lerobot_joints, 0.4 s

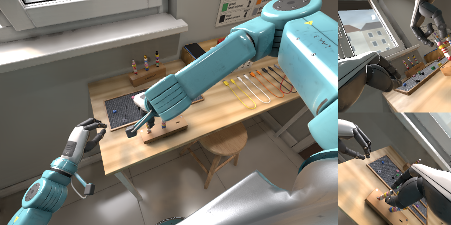R joints 101 38 -108 133 40 -82 102, 449 -116 100, 0 1 -100, 100 2 0, 12, tips 15 28 124, 15 66 126, 6 43 74. L joints 23 29 -43 102 -35 1 75, 519 21 55, 50 -64 -59, -54 30 -78, 2, tips 15 -38 124, 21 -55 125, 4 -56 125. Torso joints 227. Base. Camera 167 -36 522, 52 -29 -80, -49 -87 0
{"right_j1.pos": 100.9, "right_j2.pos": 38.3, "right_j3.pos": -107.6, "right_j4.pos": 132.6, "right_j5.pos": 40.1, "right_j6.pos": -82.3, "right_j7.pos": 101.9, "right_grip.pos": 12, "right_thumb_x.pos": 15.0, "right_thumb_y.pos": 28.0, "right_thumb_z.pos": 124.4, "right_index_x.pos": 15.4, "right_index_y.pos": 66.0, "right_index_z.pos": 125.6, "right_middle_x.pos": 6.3, "right_middle_y.pos": 43.3, "right_middle_z.pos": 74.1, "left_j1.pos": 22.7, "left_j2.pos": 29.0, "left_j3.pos": -43.2, "left_j4.pos": 102.0, "left_j5.pos": -34.5, "left_j6.pos": 0.5, "left_j7.pos": 74.6, "left_grip.pos": 3, "left_thumb_x.pos": 14.8, "left_thumb_y.pos": -38.0, "left_thumb_z.pos": 124.2, "left_index_x.pos": 21.0, "left_index_y.pos": -55.3, "left_index_z.pos": 125.3, "left_middle_x.pos": 4.2, "left_middle_y.pos": -55.6, "left_middle_z.pos": 125.4, "t1.pos": 226.7, "forward.pos": 0.0, "left.pos": 0.0, "turn_left.pos": 0.0}

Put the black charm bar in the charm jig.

{"right_j1.pos": 103.5, "right_j2.pos": 40.9, "right_j3.pos": -105.9, "right_j4.pos": 131.3, "right_j5.pos": 42.6, "right_j6.pos": -75.1, "right_j7.pos": 92.1, "right_grip.pos": 12, "right_thumb_x.pos": 15.2, "right_thumb_y.pos": 28.3, "right_thumb_z.pos": 124.4, "right_index_x.pos": 14.9, "right_index_y.pos": 66.1, "right_index_z.pos": 125.5, "right_middle_x.pos": 6.6, "right_middle_y.pos": 43.3, "right_middle_z.pos": 74.1, "left_j1.pos": 22.7, "left_j2.pos": 29.0, "left_j3.pos": -43.2, "left_j4.pos": 102.0, "left_j5.pos": -34.5, "left_j6.pos": 0.5, "left_j7.pos": 74.6, "left_grip.pos": 2, "left_thumb_x.pos": 14.6, "left_thumb_y.pos": -38.5, "left_thumb_z.pos": 124.3, "left_index_x.pos": 21.0, "left_index_y.pos": -55.5, "left_index_z.pos": 125.4, "left_middle_x.pos": 4.3, "left_middle_y.pos": -55.9, "left_middle_z.pos": 124.9, "t1.pos": 226.8, "forward.pos": 0.1, "left.pos": -0.2, "turn_left.pos": 0.0}
